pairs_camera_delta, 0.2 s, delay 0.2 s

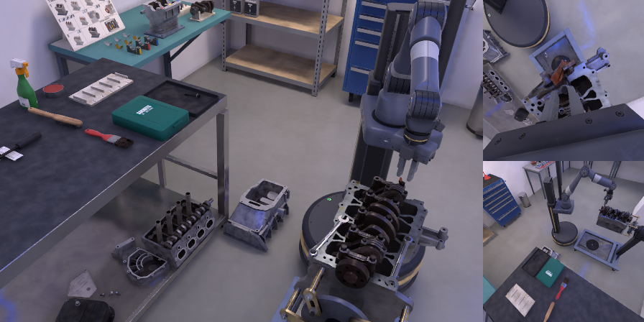R 466 37 1350, -2 81 59, 73 42 -55, 21. Base. Camera 1864, 2 -80 -60

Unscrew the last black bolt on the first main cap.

position x=+0 y=-1 z=+0 rotation rx=+0.3 ry=-12.3 rz=-9.1
